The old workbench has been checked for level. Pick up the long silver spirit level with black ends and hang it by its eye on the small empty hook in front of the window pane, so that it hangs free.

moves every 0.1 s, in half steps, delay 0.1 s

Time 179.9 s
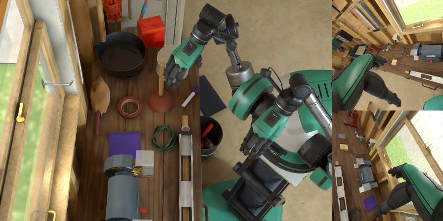C560 R530816465500600500429500430096t515488623i521606624m504606625r487607622l472604602e566834529 L581815409499600500572501570096t515512623i521394624m504394625r487393622l472396602e652826397

hold
R498506500
R496516502498498498500
R490534503496494498500
R486550505496492496500
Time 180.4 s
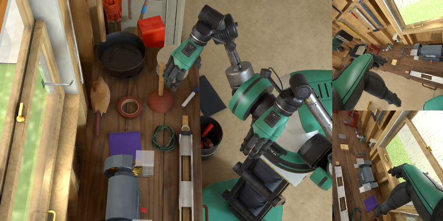C560 R529817465501600500429500430096t515488623i521606624m504606625r487607622l472604602e565835530 L581815409499600500572501570096t515512623i521394624m504394625r487393622l472396602e652826397

R479570509494494494500
R475586511492496492500
R473598511493496490500
R473606509493498490500
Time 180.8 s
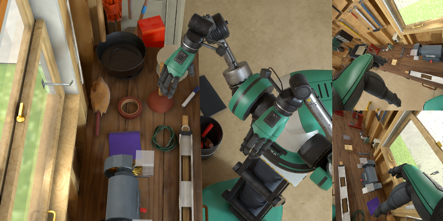C560 R525833467505600495432500426096t515488623i521606624m504606625r487607622l472604602e559845539 L581815409499600500572500570096t515512623i521394624m504394625r487393622l472396602e652826397

R476610507494500492500
R476610503498500492500
R476608499502502494500
R474608495504502494500
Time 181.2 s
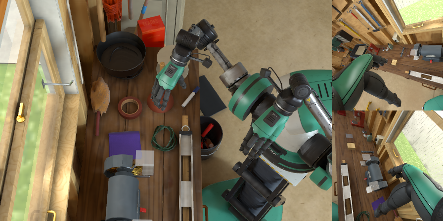C560 R520853468511599492433501426096t515488623i521606624m504606625r487607622l472604602e550864546 L581815409499600500572500570096t515512623i521394624m504394625r487393622l472396602e652826397

R474608493506504496500
R474608491508504498500
R476608493510506501500
R476610495512508501500
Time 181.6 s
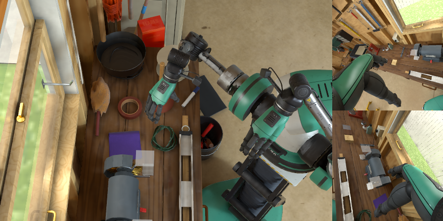C560 R515875467514599495431506428096t515488623i521606624m504606625r487607622l472604602e543883546 L581815409499600500572501570096t515512623i521394624m504394625r487393622l472396602e652826397

R478610497514510501500e485590479
R480610501516512501500e499582488
R484610507516514499500e508576492
R487610511516518499500e518566501
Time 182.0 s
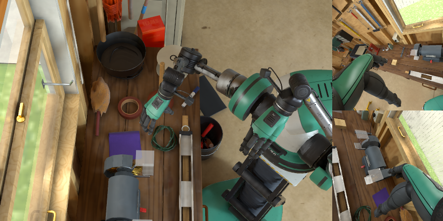C560 R510898466513599503426512434096t515488623i521606624m504606625r487607622l472604602e539903542 L581815409499600500572501570096t515512623i521394624m504394625r487393622l472396602e653826397

R493610516516520499500e526558509
R499610520514522497500e533544518
R505610522514524497500e537544518
R511608525514526497500e539540518
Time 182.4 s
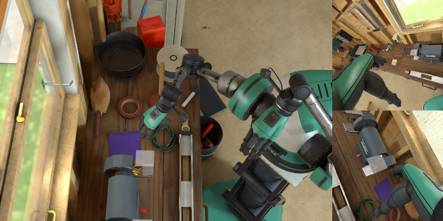C560 R508921469517598511418520447096t515488623i521606624m504606625r487607622l472604602e544916544 L581815409499600500572500570096t515512623i521394624m504394625r487393622l472396602e652826397

R519606523512528497500e541526522
R527608520510530495500e541522524
R533604514508530496500
R540604506506530498500
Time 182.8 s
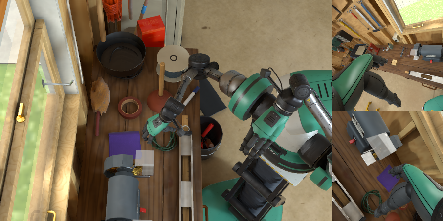C560 R513946475523596516409527469096t515488623i521606624m504606625r487607622l472604602e553922548 L581815409499600500572500570096t515512623i521394624m504394625r487393622l472396602e652826397

R544600495502530498500
R551596481498528500500
R554590465494526502500
R555584453490522505500m500499500
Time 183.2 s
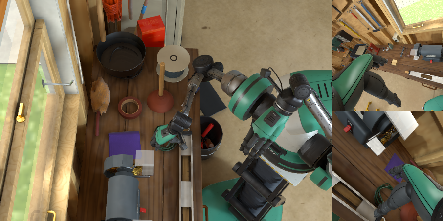C560 R522966473527596511405528489096t515488623i521606624m504606625r487607622l472604602e560928550 L581815409499600500572501570096t515512623i521394624m504394625r487393622l472396602e652826397

R555576441488518507500t500503501i500498501r500498500l500498501
R554568431487516509500t500513503i500494502m500496500r500495500l500497502
R551558421489512513500t500504501i500496501m500496500
R547552413491506520500t500512503i500493502m500494501r500495500l500497502
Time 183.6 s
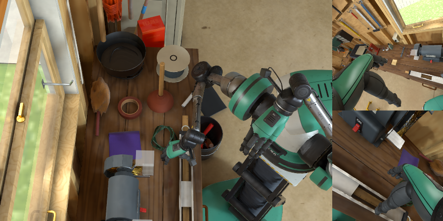C560 R533982460522598501402522500092t515495625i521602625m504604625r488603622l472602604e560934546 L581815409499600500572501570096t515512623i521394624m504394625r487393622l472396602e652826397

R541542410495502522500t500499499i500501500m500498500r500498500l500499500
R535532414499500522500i500502499m500497500r500497500l500498501
R528522423501500520500t500498499m500496500r500496500
R524516437501500516500i500501499m500496500r500497500
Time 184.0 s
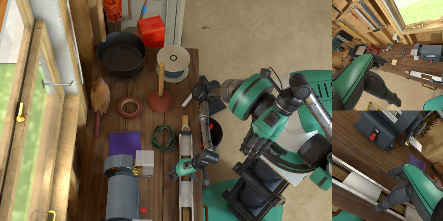C560 R540990442507600498400507501086t515497626i521597627m504599625r488599622l472600605e561949530 L581815409499600500572501570096t515512623i521394624m504394625r487393622l472396602e652826397

R519512455501500510500t500501499
R514508469502500506500i500504498l500498501
R509504482t500502501i500506499m500499500
Rt500516501i500499500m500495500
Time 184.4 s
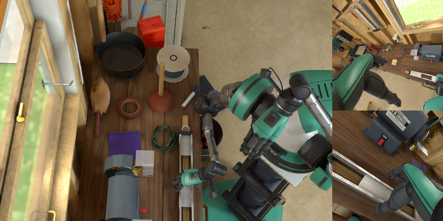C560 R543992433500600500400500501083t515498625i521595627m504596626r488597622l472598606e564955518 L581815409499600500572501570096t515512623i521394624m504394625r487393622l472396602e652826397

Rt500500499i500503499m500500499
Rt500496499i500499499m500502500
Rm500503500
R498506500i500498499e494496500
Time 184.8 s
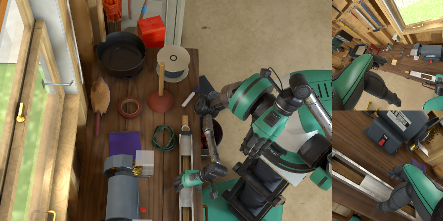C560 R543992433500600500400500501082t515500625i521597626m504596625r488597622l472597606e564956517 L581815409499600500572501570096t515512623i521394624m504394625r487393622l472396602e652826397

R496516498
R492532498
R492546498500502500500
R494550500
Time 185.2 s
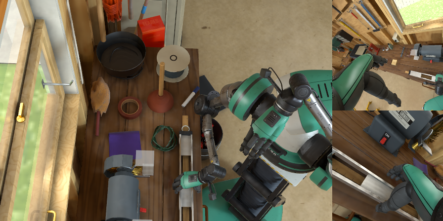C560 R542997432500600500400500501083t515498625i521595625m504596625r488597622l472597606e564956518 L581815409499600500572501570096t515512623i521394624m504394625r487393622l472396602e652826397

R498544500
R500532500
R500520500500500500500
R500510500
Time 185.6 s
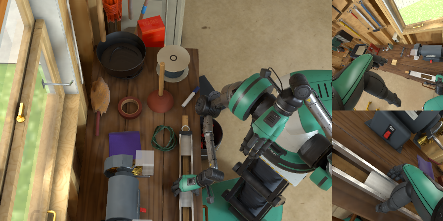C560 R542999432500600500400500502083t515498625i521595625m504596625r488597622l472597606e566957518 L581815409499600500572501570096t515512623i521394624m504394625r487393622l472396602e652826397

R500504500
hold
Rt500499500i500499500l500501499
Rt500503500i500495500m500495500r500495500l501498501
Ri500495500l500499500
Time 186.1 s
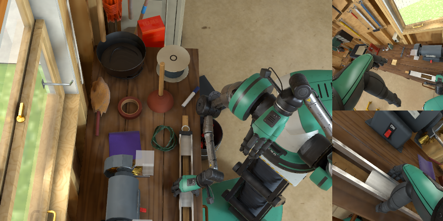C560 R542999432500600500400500502083t515497625i521595625m504596625r488597622l472597606e566957518 L581815409499600500572501570096t515512623i521394624m504394625r487393622l472396602e652826397

Ri500495500m500495500r500495500l500495502
R500500500t500503500i500495500m500495500r500495500l500496502
Ri500495500m500495500r500495500l500495502
Rt500503500i500495500m500495500r500495500l500495501
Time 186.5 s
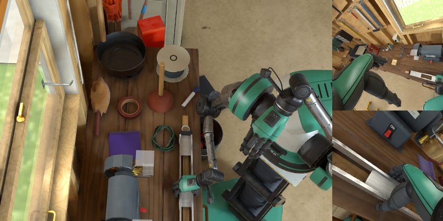C560 R542999432500600500400500502071t515502625i521588625m504589625r488589622l473591609e566957518 L581815409499600500572501570096t515512623i521394624m504394625r487393622l472396602e652826397

Rt500503500i500495500m500495500r500495500
Ri500495500m500495500r500495500l500497500
Rt500503500i500495500m500495500r500495500l500497499
Ri501500500m500499500r500495500
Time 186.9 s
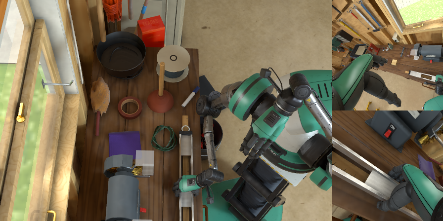C560 R541999432500600500400500502063t515505625i521583625m504583625r488583622l473585610e566957518 L581815409499600500572500570096t515512623i521394624m504394625r487393622l472396602e652826397

Rt500503500i500501500m500501500r500495500l500497500
Rt500503500r499500500l500495500
Rt500508500i500494500m500497500r500499500l500496500
Rt501523498i500486499m500492499r500497500l500499500
Rt502538493i500479497m500488498r501495499l500497500
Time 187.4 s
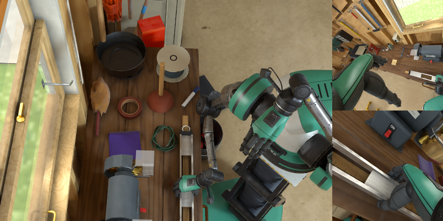C560 R541999432500600500400500502060t515507625i521582625m504583625r487582622l473580609e566957518 L581815409499600500572501570096t515512623i521394624m504394625r487393622l472396602e652826397

Rt503539491i499480496r500494499
Rt503541490i499477495m500487497
R500492500l500496500
R500484500
R500466500
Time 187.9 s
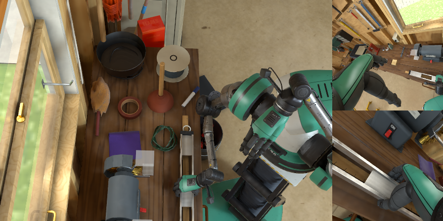C560 R542999432500600500400500502056t516509625i520580625m504580625r487580621l472579609e566957518 L581815409499600500572500570096t515512623i521394624m504394625r487393622l472396602e652826397

R500448498r501495500l501496500e486494495
R500440498
R500446500t499541489r501495500
R500464500
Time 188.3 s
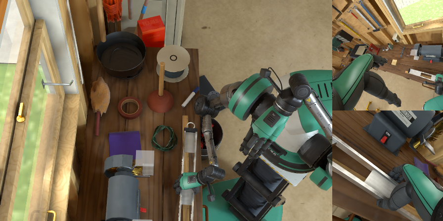C560 R542996432500600500400500502055t518509625i520580625m504580625r487579622l473577609e564956517 L581815409499600500572500570096t515512623i521394624m504394625r487393622l472396602e652826397

R500482500
Rt498541490
hold
R500496500
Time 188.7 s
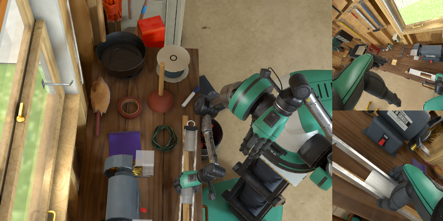C560 R542994432500600500400500502055t518509625i520580625m504580625r488579622l472577609e563956517 L581815409499600500572500570096t515512623i521394624m504394625r487393622l472396602e652826397

E500492
Rt497541490 E500475
E500459
E500458
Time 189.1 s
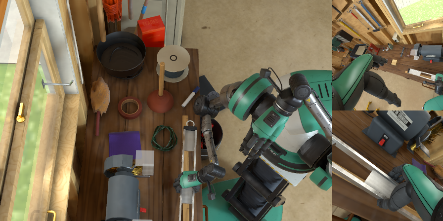C560 R541994432500600500400500502055t517509625i520580625m504580625r488579622l472578609e563956517 L581815409499600500572500570096t515512623i521394624m504394625r487393622l472396602e652826397

hold
hold
hold
hold
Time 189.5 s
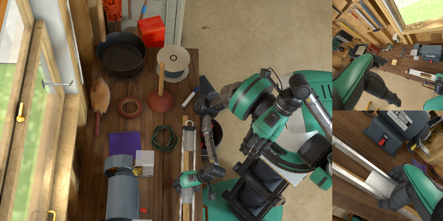C560 R541994432500600500400500502056t516509625i520580625m504580625r488579622l472578609e563956517 L581815409499600500572500570096t515512623i521394624m504394625r487393622l472396602e652826397

hold
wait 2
R500492502502498498500t497541490r500494499
R498486506504494494500
R495478510505490490500
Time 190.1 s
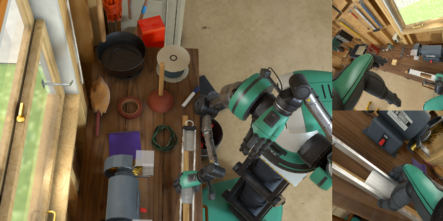C560 R542993432500600501400500502056t516509625i520580625m504580625r487579622l472578609e563956517 L581815409499600500572500570096t515512623i521394624m504394625r487393622l472396602e652826397

R493474514507484488500
R491470520509478484500
R489466525509474482500
R488464533509472480500
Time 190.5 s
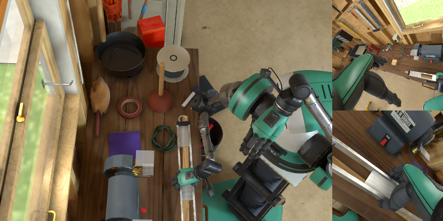C560 R540989435508599506401509491056t516509625i520580625m504580625r487579622l472578609e560953519 L581815409499600500572500570096t515512623i521394624m504394625r487393622l472396602e652826397

R490464539509470478500
R489464547509470478500
R491464554511470479500
R492468566513470477500t497541490i501478496m501488497l501496500
